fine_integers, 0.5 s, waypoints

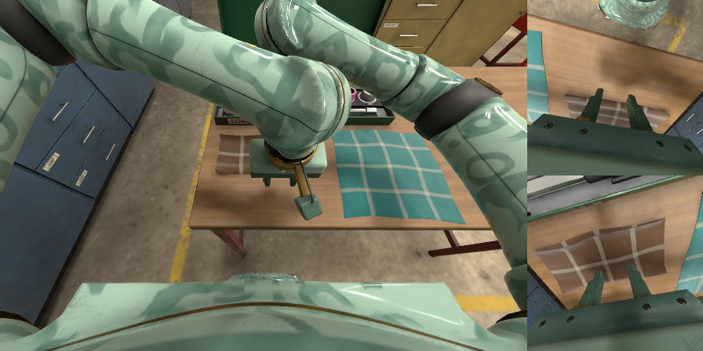R 476 -33 64, -14 0 -99, 0 -100 0, 42. L 359 -35 61, 14 0 -99, 0 100 0, 42. Base. Head 0 60. Camera 187 0 383, 50 0 -87, 0 -100 0
47576,-3313,6360,-31299,20,2134,4156,35947,-3502,6105,2,29978,72,4192,0,0,0,-11,10514

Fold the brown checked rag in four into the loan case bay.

47672,-3260,6357,-31295,118,2200,4156,35998,-3473,6125,58,30042,49,4092,4120,2077,42,-11,10509
